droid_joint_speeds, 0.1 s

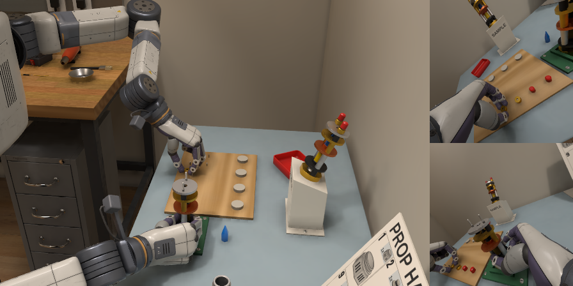R joints 21 50 -40 106 94 -16 27, 539 -107 864, 5 93 -36, 99 -1 12, 7, tips 22 31 124, 17 63 125, 6 43 72, -10 40 64, -21 39 58. L joints 91 42 -109 123 40 -73 94, 504 119 844, 3 0 -100, -100 1 -3, 9, tips 15 -34 124, 24 -58 125, 6 -58 125, -10 -43 56, -22 -42 50. Torso joints 629. Base. Camera 677 -840 1475, -9 86 -50, 99 11 1

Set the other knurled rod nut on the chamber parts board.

[0.00, 0.00, 0.00, 0.00, 0.00, 0.00, 0.00, 0.91, 0.000, 0.000, 0.000, 0.000, 0.000, 0.000, 0.000, 0.000, 0.000, 0.000, 0.000, 0.000, 0.000, 0.000, 0.000, 0.00, 0.00, 0.00, 0.00, 0.00, 0.00, 0.00, 0.79, -0.001, 0.013, 0.001, -0.001, -0.018, 0.000, 0.000, -0.018, -0.001, 0.003, 0.014, 0.028, -0.002, 0.007, 0.023, 0.000, 0.000, 0.000, 0.00]
